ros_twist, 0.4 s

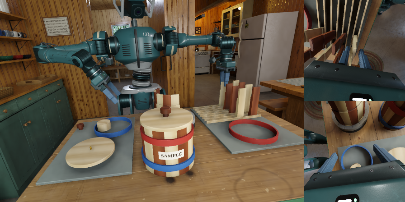R 441 -118 171, 0 55 -84, 100 1 0, 110. L 324 449 149, 0 0 -100, -100 -1 0, 28. Base. Camera 1155 -17 372, -95 7 -32, 10 99 -8

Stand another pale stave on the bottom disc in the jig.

right_twist: {linear: {x: 0.000, y: 0.000, z: 0.000}, angular: {x: 0.00, y: 0.00, z: 0.00}}
right_gripper: {position: 0.110}
left_twist: {linear: {x: -0.001, y: 0.001, z: -0.023}, angular: {x: 0.00, y: 0.00, z: 0.00}}
left_gripper: {position: 0.028}
cmd_vel: {linear: {x: 0.000, y: 0.000}, angular: {z: 0.000}}
